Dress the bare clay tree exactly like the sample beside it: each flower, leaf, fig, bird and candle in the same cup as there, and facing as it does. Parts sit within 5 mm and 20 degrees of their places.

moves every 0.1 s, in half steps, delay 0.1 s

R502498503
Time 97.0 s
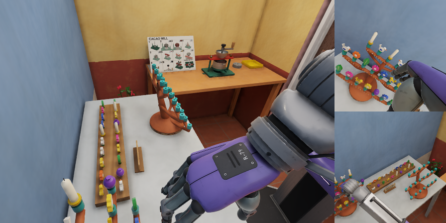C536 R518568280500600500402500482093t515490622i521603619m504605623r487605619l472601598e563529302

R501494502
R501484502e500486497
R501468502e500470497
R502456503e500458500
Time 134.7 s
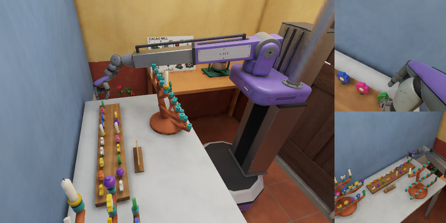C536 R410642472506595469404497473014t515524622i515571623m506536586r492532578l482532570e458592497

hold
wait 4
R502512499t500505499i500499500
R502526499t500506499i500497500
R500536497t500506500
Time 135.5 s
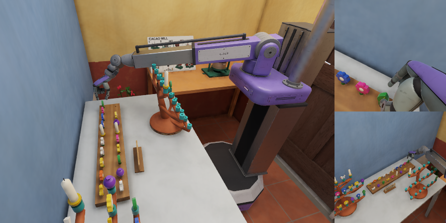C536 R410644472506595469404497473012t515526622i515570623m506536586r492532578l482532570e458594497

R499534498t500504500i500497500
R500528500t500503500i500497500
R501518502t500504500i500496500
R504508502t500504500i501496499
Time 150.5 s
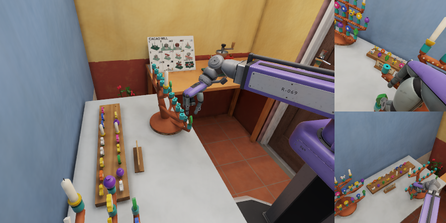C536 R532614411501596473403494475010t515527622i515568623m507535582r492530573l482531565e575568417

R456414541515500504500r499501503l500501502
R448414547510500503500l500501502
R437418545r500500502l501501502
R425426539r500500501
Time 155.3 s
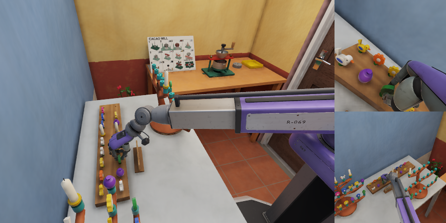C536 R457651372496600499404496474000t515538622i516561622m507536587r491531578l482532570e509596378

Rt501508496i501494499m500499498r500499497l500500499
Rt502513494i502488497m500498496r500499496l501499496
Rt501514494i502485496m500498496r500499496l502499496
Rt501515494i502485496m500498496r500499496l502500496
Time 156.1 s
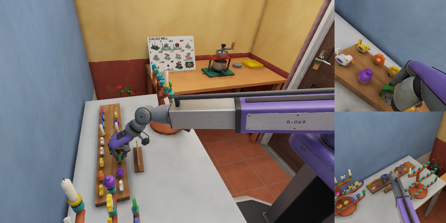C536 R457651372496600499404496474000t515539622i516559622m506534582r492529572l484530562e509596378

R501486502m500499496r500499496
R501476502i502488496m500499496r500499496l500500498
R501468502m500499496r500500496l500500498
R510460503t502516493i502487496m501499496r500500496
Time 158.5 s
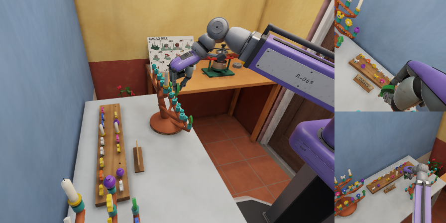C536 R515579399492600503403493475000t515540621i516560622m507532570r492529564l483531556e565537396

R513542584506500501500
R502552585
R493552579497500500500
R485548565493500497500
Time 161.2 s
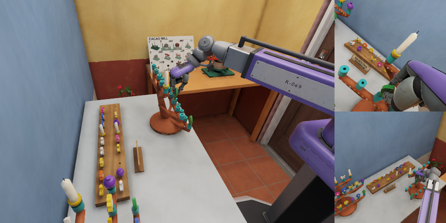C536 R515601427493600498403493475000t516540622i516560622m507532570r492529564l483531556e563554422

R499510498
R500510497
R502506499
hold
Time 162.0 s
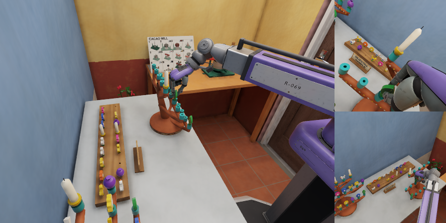C536 R515603427493600498403493475000t516540622i516560622m507532570r492529564l483531556e563557422

Rr499500500l499500500
Rt500499500r500500499l500500499
R500496500t500499500i500501500r500500499l501500500
R497488500t500497500i499503501l501500500
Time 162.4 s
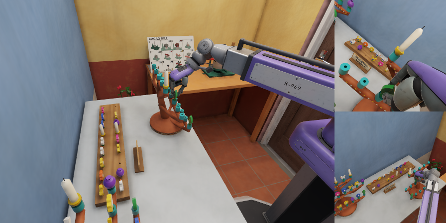C536 R515603427493600498403493475000t516538622i516562622m507532570r492529564l483531556e563557422

R496478498t500490500i499508501m500500504r500500503l500499504
R497468500t500489500m500501507r500499506l500499507
R498458501m500503512r499501509l500500506
R495446503506502501500i500501500l500501509
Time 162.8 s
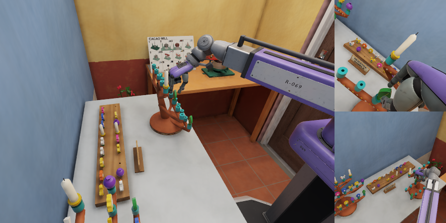C536 R514599427493600498403493475007t515529622i515569623m507533575r492528569l483530560e562554422

R491438501508502501500i500499500
R480434500510500503500m499502505r500502504l500501506
R466436497508500501500r500501503l500501505
R441450490m500501503r500501502l500501502
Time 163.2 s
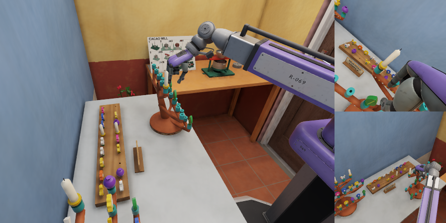C536 R511586428492600504403493475011t515527622i515569623m506536584r491531576l482531568e560544420

R421470483499500498500r500500501l500501502
R404494473494498499500m500500501
R401514465493498497500
R409530452
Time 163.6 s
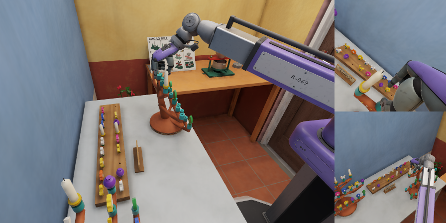C536 R491582423494600502403495475011t515527622i515569623m506536587r491531578l482532570e541538418

R420542439497500500500
R430552422497500500500
R441558414
R453560413498500501500
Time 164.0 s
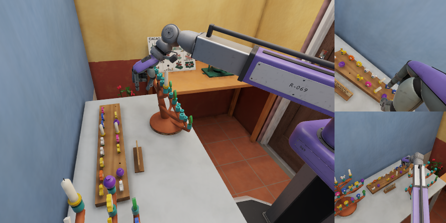C536 R477591411496600500403496475011t515527622i515569623m506536587r491531578l482532570e529544411

R455560414498498501500
R456560418
R456564418
R456568418500500500500
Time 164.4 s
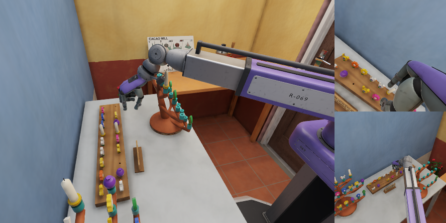C536 R466605391496600500404496474011t515527622i515569623m506536587r491531578l482532570e518557394

R456574418
R456576418
R457574420498500501500
R457570420
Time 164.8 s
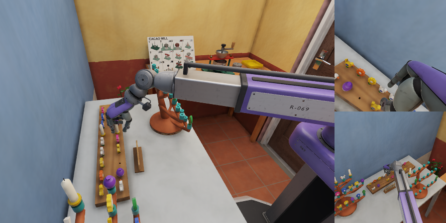C536 R457619376496600500404497474011t515527622i515569623m506536587r491531578l482532570e511567383

R457566420500500500500
R460566423
R465562434
R473554448
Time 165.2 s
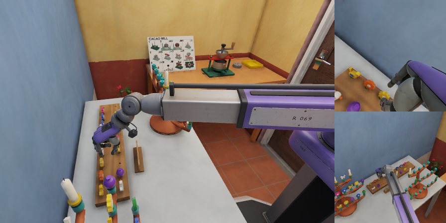C536 R448633360497600500404497474011t515527622i515569623m506536587r491531578l482532570e501579369

R480546458
R487532472
R494524485
R498512494
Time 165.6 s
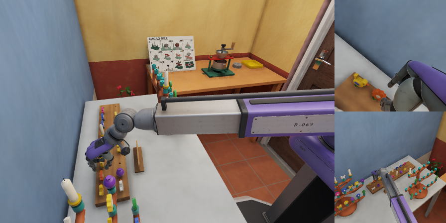C536 R444643353497600500404497474011t515527622i515569623m506536587r491531578l482532570e496589361

hold
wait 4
R502496503
hold
hold
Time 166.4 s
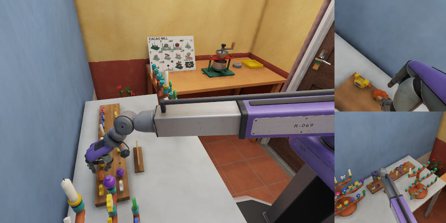C536 R444643352497600500404497474011t515527622i515569623m506536587r491531578l482532570e496590361

hold
R501510502t499503500i500495499
R501522502t500505500i501494499
R501530502
R501530502t500504500i500501500
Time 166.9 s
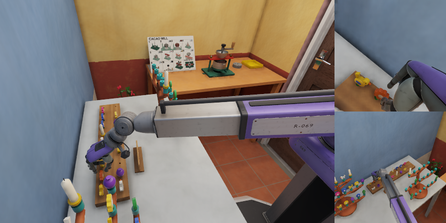C536 R444646353497600499404497474005t515530622i516564622m506536587r491531578l482532570e496593362

R501524502t500504500
R501514502t499504500
R503506500t500504500i499506501
Rt500504500
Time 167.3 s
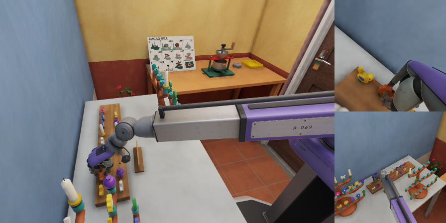C536 R444651353497600500404497474002t515534622i516565622m506536587r491531578l482532570e496596362

Rt500504500
Rt500504500
Rt500504500
Rt500504500
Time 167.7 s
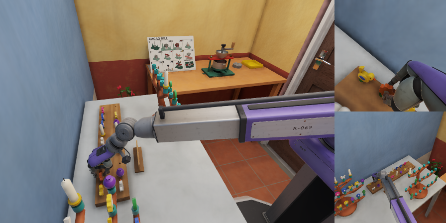C536 R444651353497600500404497474000t515538622i515571623m506536587r491531578l482532570e496596362

Rt500504500
Rt500503500i500498500
Rt500505498i501491499m500499499r500500499
Rt499502499i500496500m500499500
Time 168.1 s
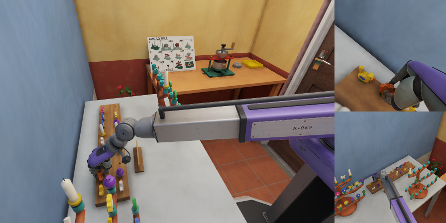C536 R444651353497600500404497474000t515540623i515569623m506537587r491531578l482532570e496596362

Rt500504499i501495499
Rt500500499i501496499
Ri500498500
Rt500504498i500502500m500499499
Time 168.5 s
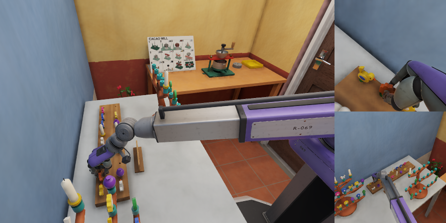C536 R444651353497600500404497474000t516540623i516563622m506537587r491531578l482532570e496596362

Rt500511496i500497500m500499497r500499497l501500498
Rt501516494i501489498m500498496r500499496l501499496
Rt501515494i502487497m500498496r500499496l502499496
Rt501517493i502488497m500498496r500499496l502499496
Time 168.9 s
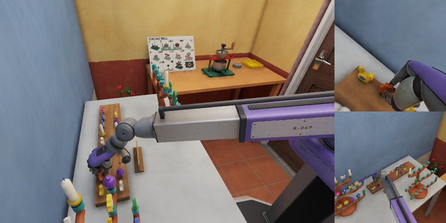C536 R444651353497600500404497474000t516542622i516563622m506536586r492531576l482532568e496596362

Rt502518493i502488497m501498496r500499496l501500496
Rm501498496r500499496l501499496
R500496500t501517493m501498496r500499496l501499496
R502488499r500499496l501500496
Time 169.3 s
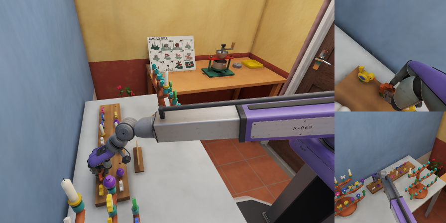C536 R444651353497600500404497474000t516542622i516562622m506536584r492529572l484531562e496596362

R503480500
R504472502m500498496r500499496
R503464505r500500496l500500499
R514454510
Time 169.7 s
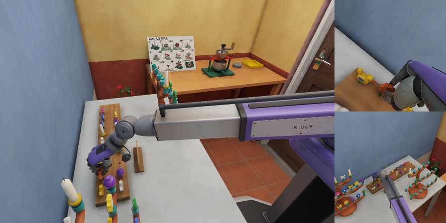C536 R444648353497600500404497474000t516542622i516562622m507536583r492528568l484531558e496594362

R529446516
R551440527m500498496r500500497
R567436538
R577434546
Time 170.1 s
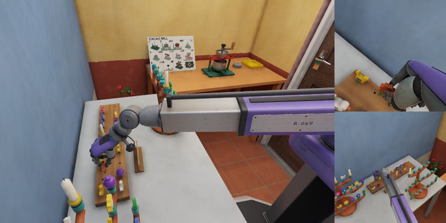C536 R450638356496600500404496474000t516542622i516562622m506536582r492528566l484531557e502585364

R579430549m501499496
R578428550498500501500
R574428548
R575428547m500499496l500501500
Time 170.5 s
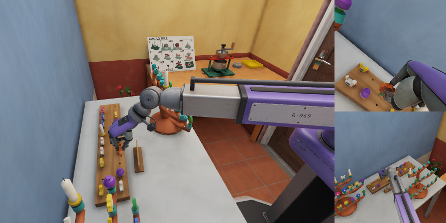C536 R465624365496600499404496474000t516543622i516563622m507536580r492528565l484530557e518573372

R578428547
R578430550
R576428551m500499496r500501498
R578426550500500500500
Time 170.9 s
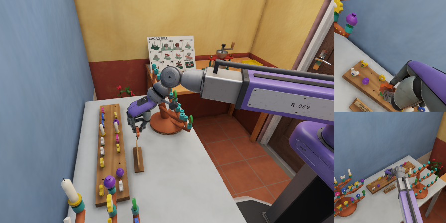C536 R481609375495600499404495474000t516543622i516563622m506535578r492528565l483531556e533561379

R580424546m500499496
R580426546m500499496
R577428548502502499500
R575430552
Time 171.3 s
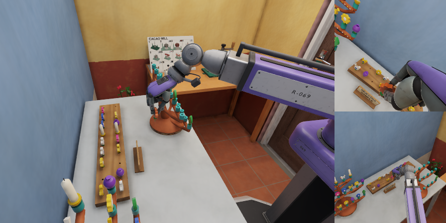C536 R497594384494600499404494474000t516543622i516563622m506535574r492529564l483531556e549549386

R574430558503500500500t502516493m501499498
R566442561
R552462562503500500500
R536494560m500499498
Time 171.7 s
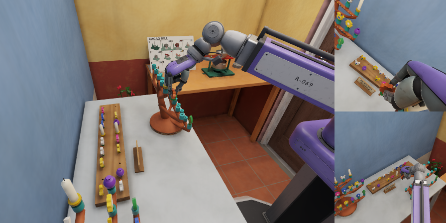C536 R512581396493600501404494475000t516543622i516563622m507534572r492529564l483531556e562538394

R527518562503500500500
R516544560
R511562556499500498500
R508566541496500498500
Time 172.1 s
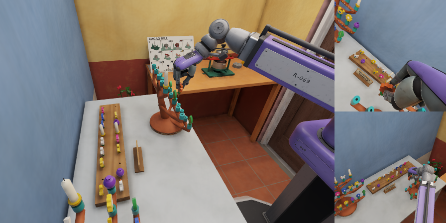C536 R518584408492600502404493475000t516543622i516563622m507533571r492529564l483531556e567541403

R504558526494500499500
R503542510
R502528503
R503514500
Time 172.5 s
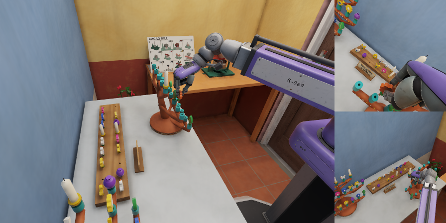C536 R519596414493600498404493475000t516543622i516563622m507533571r492529564l483531556e568551410

hold
hold
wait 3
R499500498
hold
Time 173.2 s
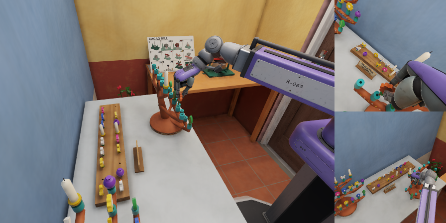C536 R519598415493600499404493475000t516543622i516563622m507533571r492529564l483531556e568552410

R500500497
hold
hold
R500498500
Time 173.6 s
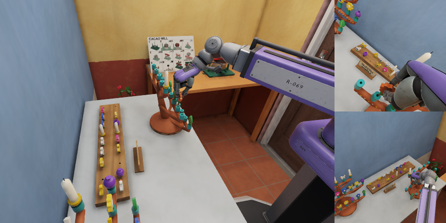C536 R519598414493600499404493475000t516543622i516563622m507533571r492529564l483531556e568552410

R500500500
R502506499
R500510497
R500510497
R500510497
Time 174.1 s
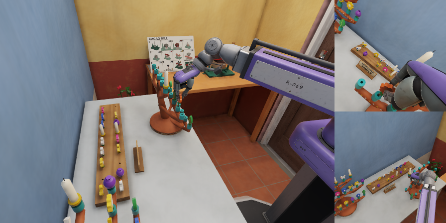C536 R519599414493600499404493475000t516543622i516563622m507533571r492529564l483531556e568553409

R500512500
R500512500
R499512498
R499510498
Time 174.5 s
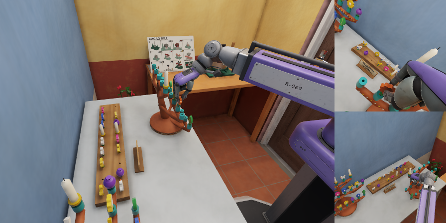C536 R519602414493600499404493475000t516543622i516563622m507533571r492529564l483531556e568556409

R499510498
R499506498
hold
hold
